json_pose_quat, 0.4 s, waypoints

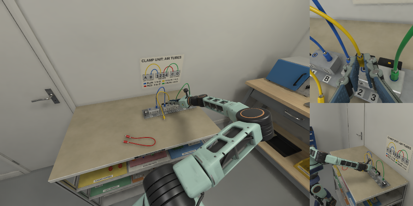R 471 -499 969, 86 11 -50, 15 -99 4, 12. Base. Head -40 39. Camera -14 80 1553, 60 -50 -63, -64 -77 0
{"arm": {"position": [0.471, -0.499, 0.969], "rotation": [0.020, -0.863, -0.075, -0.499], "gripper": 0.012}, "base": [0.000, 0.000, 0.000], "head": [-0.697, 0.676]}

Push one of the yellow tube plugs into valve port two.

{"arm": {"position": [0.474, -0.499, 0.954], "gripper": 0.000}}
